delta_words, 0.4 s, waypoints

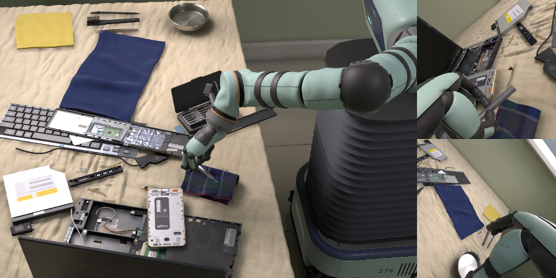R 99 880 1471, 0 100 0, -99 0 -11, 81, tips 13 -10 103, 18 89 104, 3 90 105. L 13 1115 990, -1 100 0, 70 1 71, 0, tips 14 -29 90, 16 -46 92, 6 -38 52. Camera 1171, 2 72 69, 100 -3 0

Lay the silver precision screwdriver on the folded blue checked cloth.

R right 0 tipaway 0 L right 25 down 11 away 1 ccw 2 tipright 1t501494497i501506497m500500500
